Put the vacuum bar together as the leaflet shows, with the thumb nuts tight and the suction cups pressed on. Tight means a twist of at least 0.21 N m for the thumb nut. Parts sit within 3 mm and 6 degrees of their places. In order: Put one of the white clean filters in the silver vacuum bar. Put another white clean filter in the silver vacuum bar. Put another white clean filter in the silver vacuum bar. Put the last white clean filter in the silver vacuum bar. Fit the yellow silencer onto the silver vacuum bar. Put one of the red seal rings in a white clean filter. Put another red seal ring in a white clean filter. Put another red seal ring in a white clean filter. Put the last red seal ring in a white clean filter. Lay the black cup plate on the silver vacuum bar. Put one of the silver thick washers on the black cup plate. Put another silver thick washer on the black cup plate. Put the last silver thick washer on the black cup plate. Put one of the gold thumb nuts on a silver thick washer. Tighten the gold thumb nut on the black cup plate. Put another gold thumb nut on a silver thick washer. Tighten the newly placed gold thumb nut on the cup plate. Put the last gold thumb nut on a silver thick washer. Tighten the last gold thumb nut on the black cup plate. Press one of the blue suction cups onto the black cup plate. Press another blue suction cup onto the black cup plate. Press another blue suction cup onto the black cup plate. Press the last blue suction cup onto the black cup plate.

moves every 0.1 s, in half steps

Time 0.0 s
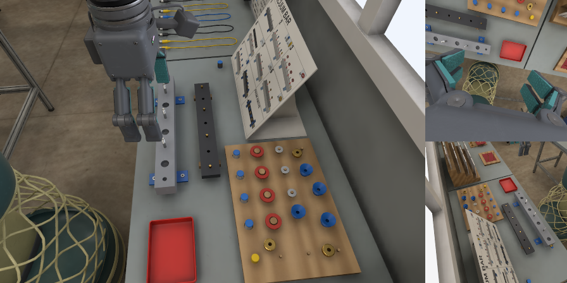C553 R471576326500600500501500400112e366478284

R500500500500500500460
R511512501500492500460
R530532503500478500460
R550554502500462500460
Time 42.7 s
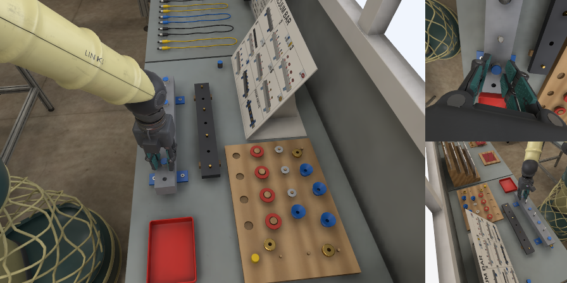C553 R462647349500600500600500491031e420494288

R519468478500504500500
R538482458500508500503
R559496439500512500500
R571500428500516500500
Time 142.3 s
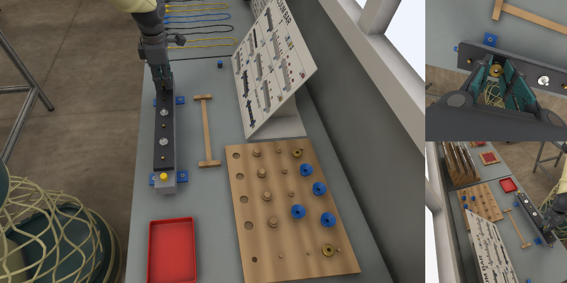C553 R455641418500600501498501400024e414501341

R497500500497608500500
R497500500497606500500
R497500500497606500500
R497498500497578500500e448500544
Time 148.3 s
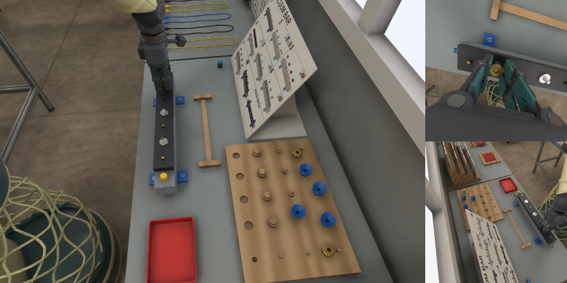C553 R455641418500600501494501400024e415501340

R498500501499606498500
R498500501497606500500
R498500501497604500500e432496559
R500500500499570498500
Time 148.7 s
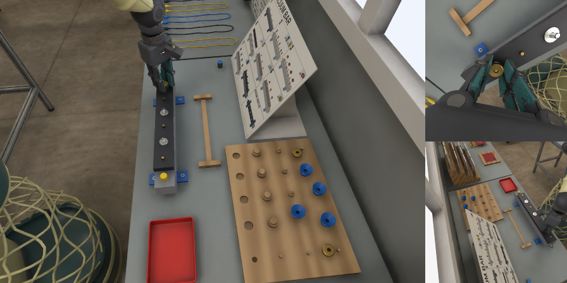C553 R455641418500600501426500433024e400499353

R500500500499528498500
hold
hold
R500500500500492500514
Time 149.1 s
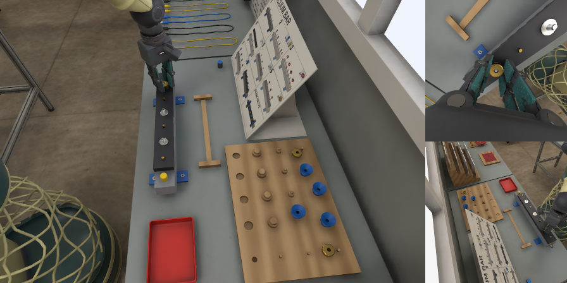C553 R455641418500600500422500437024e398499355

R498500501500480500511
R498500501498446501500
R500500500500412500500
R502500499500398500500
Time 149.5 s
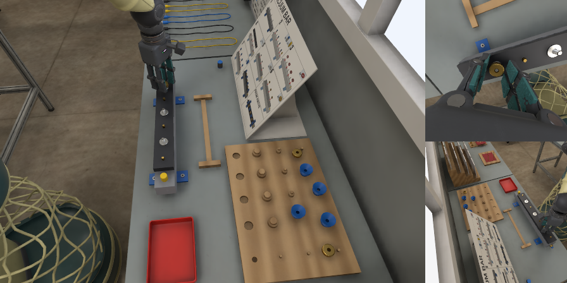C553 R455641418500600500461500408035e405499349

R502500499500396500500e569514445
R500502500500394500500
R500502500500394500500e569522442
R499500498500396500500
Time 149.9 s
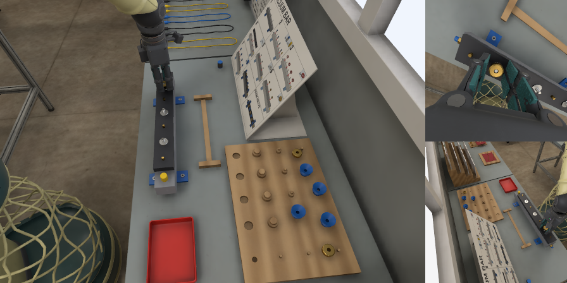C553 R455642418500600500541500409035e420503337

R500498500500396500500
R498500501500396500500e567536446
R498500501500396500500
R500500500500396500500
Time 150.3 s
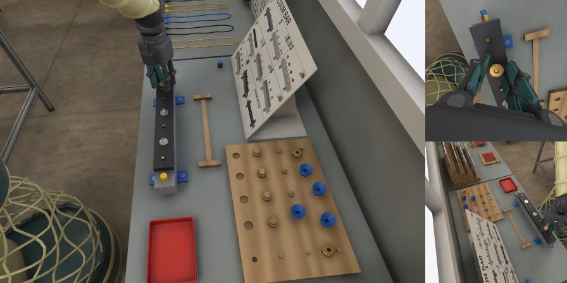C553 R455641418500600500594500466035e434510325

R500500500500394500500e559546455
R498500501500394500500
R500502500501396502500
R500500500500396500500e549550465
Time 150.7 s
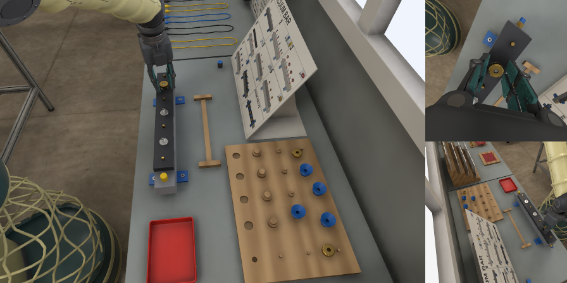C553 R455641418500600500589500545035e446520316

R498500501500394500500
R500500500500394500500
R500500500500396500500e536546475
R497500500500396500500
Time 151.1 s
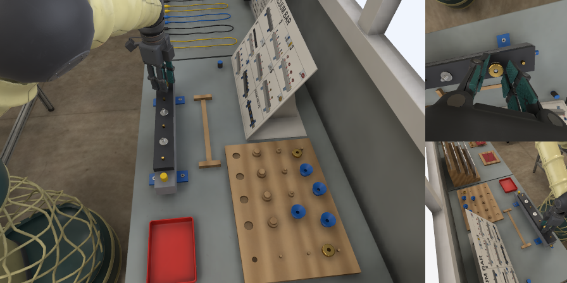C553 R455641418500600500529500596035e455531310

R500502500500394500500e530546480
R500500500500394500500
R500500500500394500500e526544485
R498500501500396500500
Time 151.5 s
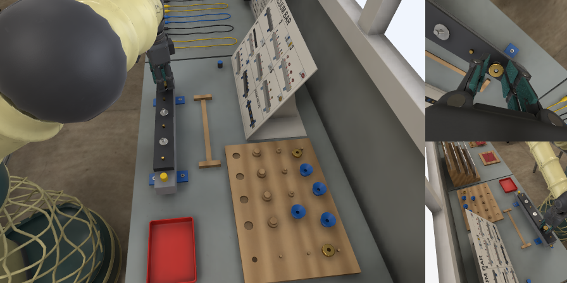C553 R455641418500600500451500587035e461540306

R500502500500396500500e521540489
R500500500500394500500
R500498500500400500465e517536489
R499500498500434500500
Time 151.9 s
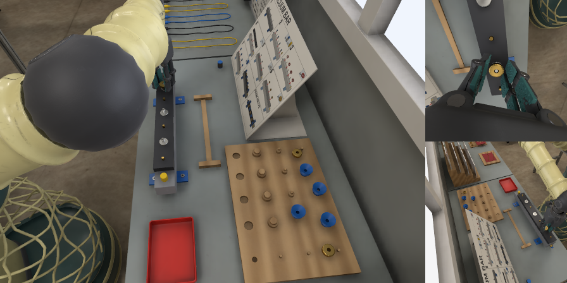C553 R455641418500600500405500530025e465548303

hold
R500500500500534500500
R499500498500580500500e487474510
R499502498498600501500
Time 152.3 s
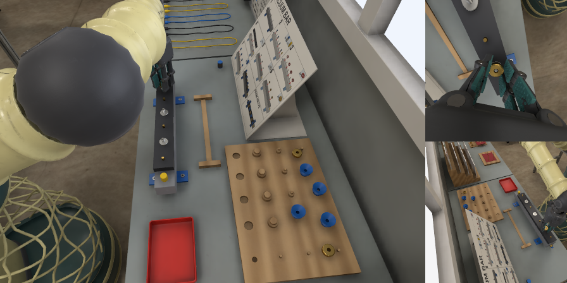C553 R455641418500600501420500560024e464547304

R499502498498604501500e481464515
R499502498500608500500e480464513
R499502498500610500500
R499500498498610501500e475458519
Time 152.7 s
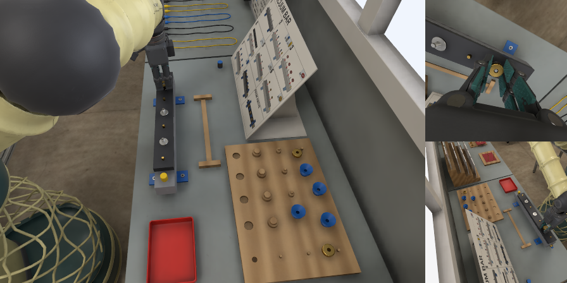C553 R455641418500600500488500599024e459538306

R500500500498610501500
R500500500500608500500e469456521
R500500500499608498500
R500500500497610500500e463454528
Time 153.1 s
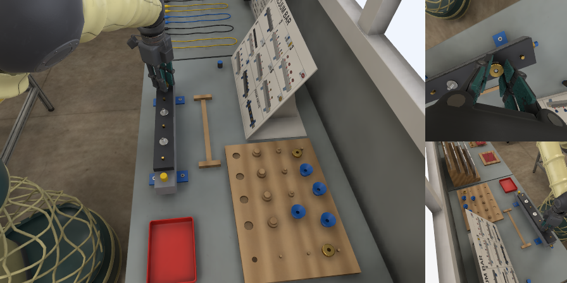C553 R455641418500600501565500576024e453528311

R499500498498608501500
R499500498498608501500
R499500498497608500500e452452536
R498500501497608500500
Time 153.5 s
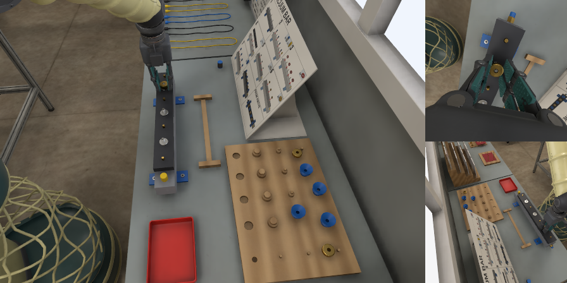C553 R455641418500600501600500503024e444518317

R498500501498608501500
R498500501498608501500e444456545
R498500501498608501500
R497500500498608501500e438462550
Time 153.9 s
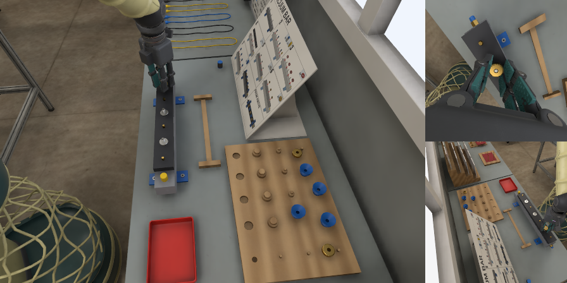C553 R455641418500600501569501428024e431508327

R497500500497606500500
R497500500497606500500e434470555
R497500500497608500500
R497500500497608500500
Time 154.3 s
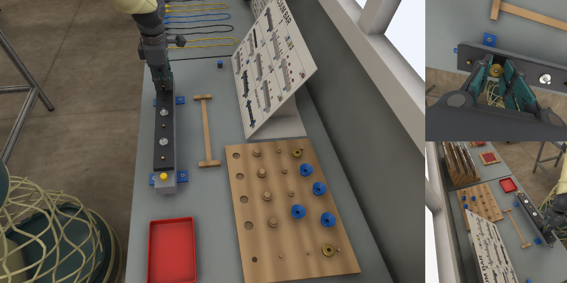C553 R455641418500600501494501400024e417501339

R497500500497606500500
R497500500497606500500e431490561
R498500501497604500500
R498500501497572500500
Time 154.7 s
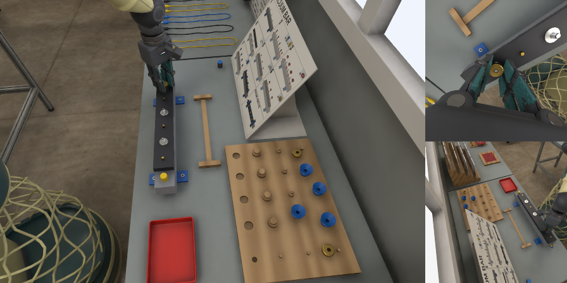C553 R455642418500600501426501433024e402499352

R498500501497528500500
hold
hold
hold
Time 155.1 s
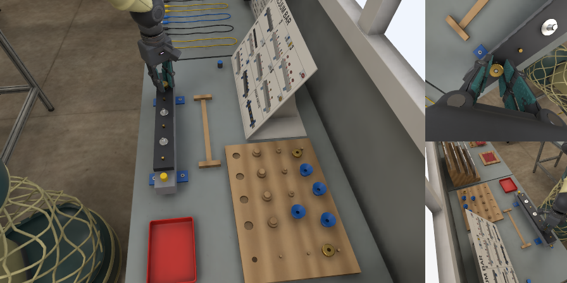C553 R455642418500600500422500437024e399499354

R500500500500492500515
R500500500500480500511
R500500500498446501500
R500500500498412501500e562506450
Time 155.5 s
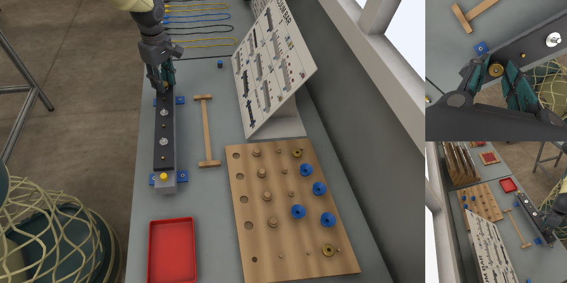C553 R455642418500600500444500417035e402499351

R500500500500396500500
R502500499501394502500
R498500501501394502500
R500500503500394500500e569526442
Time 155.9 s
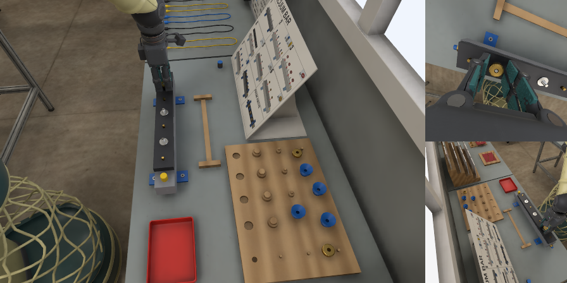C553 R455642418500600500522500402035e418502339

R500500500500394500500
R500500500500394500500
R498500501500394500500e564536449
R498500501500394500500
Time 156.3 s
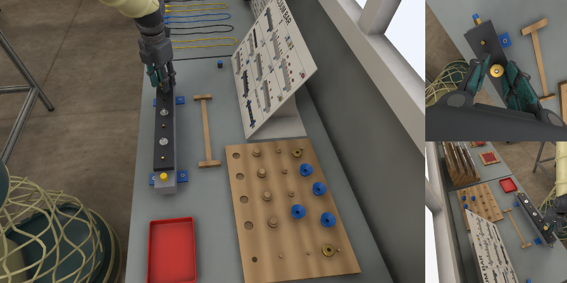C553 R455641418500600500586500450035e432509327

R500500500500394500500
R499500498500394500500e559546455
R498500501501396502500
R500502500501396502500
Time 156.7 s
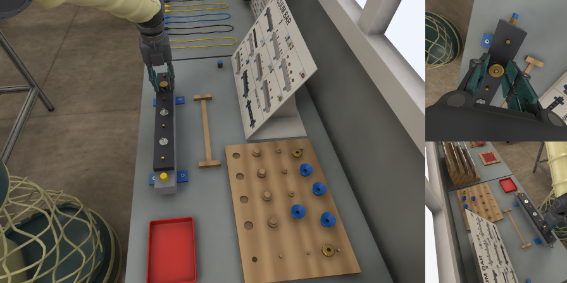C553 R455642418500600500596500528035e445519317

R502502499500394500500e544550466
R500500500500394500500
R500500500500394500500
R498500501500394500500e535546476
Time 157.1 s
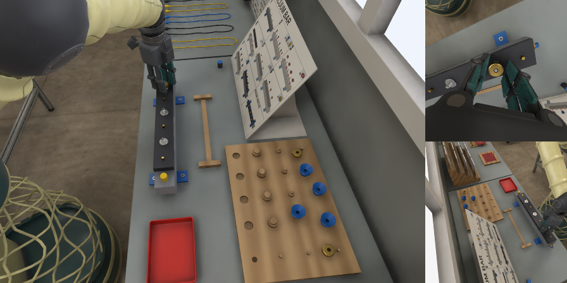C553 R456642418500600500545500589035e453529311

R497500500500394500500
R500500500500392500500e531546479
R500500500500392500500
R498500501500394500500e525542486
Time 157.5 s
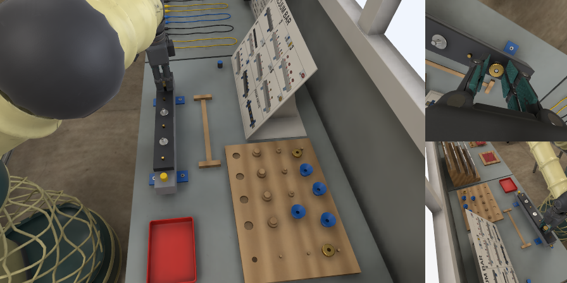C553 R455642418500600500465500594035e460539306

R498500501500394500500
R500500500500394500500e520538487
R500500500500396500500
R500500500500402500500e516534491
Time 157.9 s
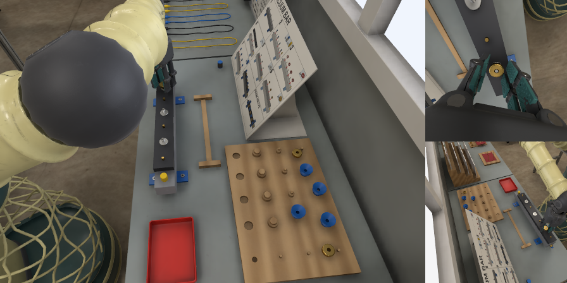C553 R456641418500600500408500540035e465547304

R498500501500438500500
R497500500500478500500
R498498501
R500500500500500500484
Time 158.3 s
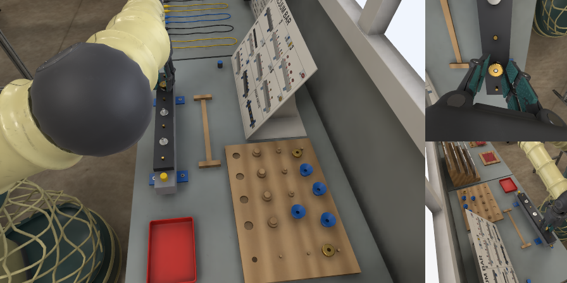C553 R455641418500600500402500522035e466550303

hold
R500500500
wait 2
R500500500500502500494
hold
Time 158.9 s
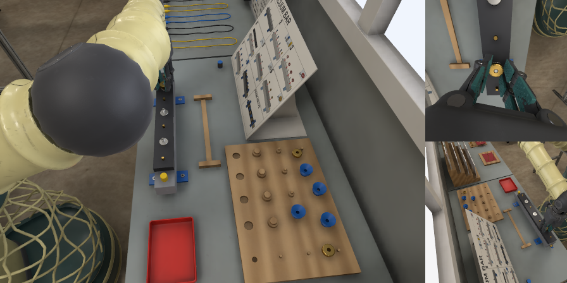C553 R455642418500600500403500523025e466550303

R500500500500500500500
hold
R500500500500504500500
R500500500500538500500
R498500501500578500500e489476509
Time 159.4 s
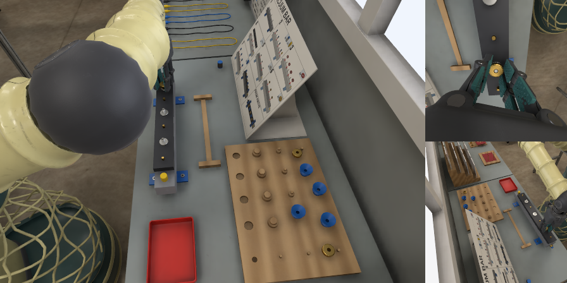C553 R455642418500600500406500534025e465549303

R498500501500598500500
R498500501500602500500e483468511
R498500501500602500500
R500500500500600500500e481464512
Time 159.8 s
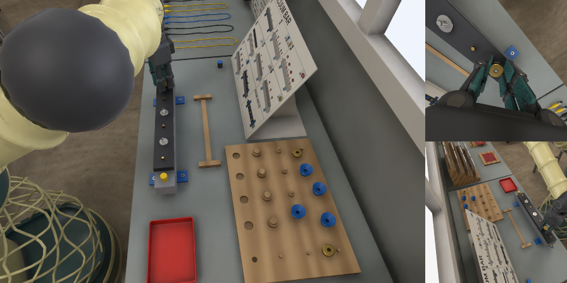C553 R455642418500600500456500590025e461542306

R500500500500600500500
R500500500500602500500e477462515
R500500500500602500500
R500500500500602500500e471458517
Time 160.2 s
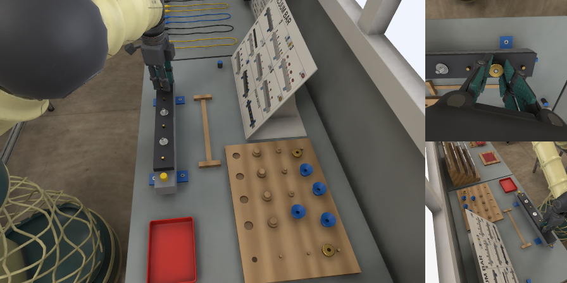C553 R455642418500600500531500595025e456533309

R500500500500600500500
R500500500499600498500e465456524
R500500500497602500500
R500500500498602501500
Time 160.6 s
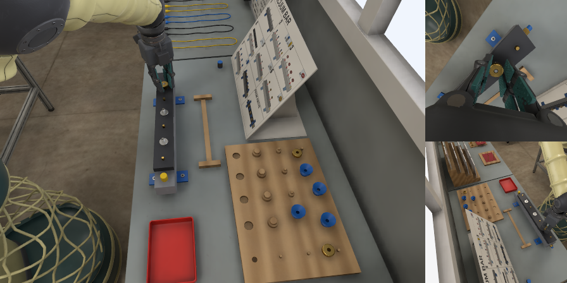C553 R455642418500600500589500546025e449524314

R497500500500600500500e457456533
R497500500499600498500
R499500498497592500500
R498500501497582500500e458468534
